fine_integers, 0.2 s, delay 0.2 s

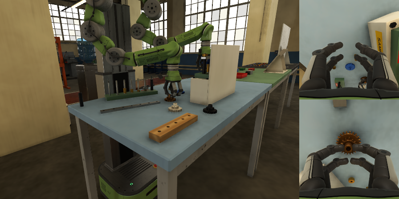R 363 43 879, 0 0 -100, -93 36 0, 14, tips 18 -16 131, 18 14 131, -18 10 128, -18 -9 128. L 365 397 1005, 0 0 -100, 92 -38 0, 30, tips 18 23 147, 18 -23 147, -18 -23 147, -18 23 147. Base. Camera 903 -686 1118, -68 68 -27, 71 70 -3
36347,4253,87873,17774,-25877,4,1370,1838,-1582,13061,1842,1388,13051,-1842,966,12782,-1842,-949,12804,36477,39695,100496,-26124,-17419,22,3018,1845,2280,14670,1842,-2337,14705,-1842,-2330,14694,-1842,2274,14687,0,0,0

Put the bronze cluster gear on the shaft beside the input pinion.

36428,4334,88497,17776,-25886,7,16,1838,-1205,12900,1842,848,12790,-1842,953,12788,-1842,-965,12819,36447,39712,100503,-26126,-17419,10,2983,1846,2223,14668,1842,-2348,14700,-1842,-2341,14689,-1842,2312,14683,25,1,0
